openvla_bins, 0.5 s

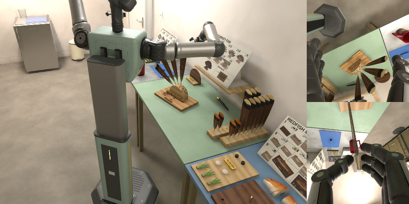R 247 -374 1894, -50 41 76, -73 27 -63, 13, tips 0 -17 145, 23 14 147, 0 14 146, -23 14 147. L -256 -544 1854, -1 84 54, 17 -53 83, 126, tips 0 76 145, 23 -74 147, 0 -74 147, -23 -74 147. Base. Camera 1120, 1 -84 -54

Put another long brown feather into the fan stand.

132 126 123 128 128 128 42 128 128 128 128 128 128 128 128 128 128 128 128 128 128 128 128 128 128 255 128 128 128 128 128 128 128 128 128 128 128 128 128 128 128
